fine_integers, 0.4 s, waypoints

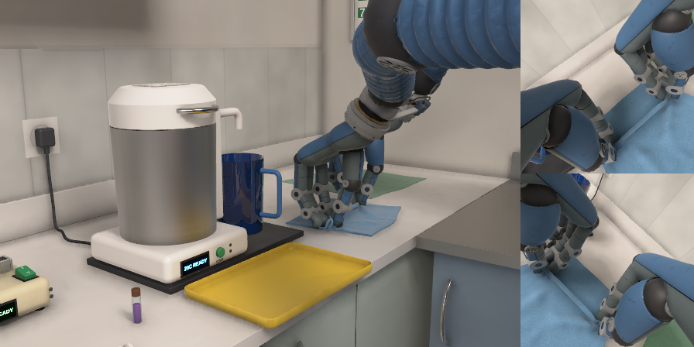R 807 -470 28, 0 0 -100, 90 44 0, 0, tips 26 61 198, 38 84 201, 7 83 199, -22 81 194. L 768 -302 28, 0 0 -100, -100 3 0, 0, tips 26 -62 199, 37 -88 200, 7 -85 200, -22 -81 194. Camera 145 712 371, 61 -76 -21, -78 -63 -1
80721,-46996,2808,16583,26671,23,0,2638,6148,19847,3806,8401,20097,723,8281,19904,-2179,8116,19391,76823,-30218,2792,-21876,22534,-61,0,2625,-6227,19858,3702,-8787,20044,733,-8488,19970,-2180,-8067,19381

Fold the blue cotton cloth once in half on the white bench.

80757,-46863,3080,16547,26615,93,0,2893,8742,18951,3622,6636,19406,770,7715,19656,-2179,8133,19391,76989,-30210,3081,-21817,22469,-122,0,2909,-8911,18877,3605,-7136,19437,785,-7777,19609,-2181,-8057,19382
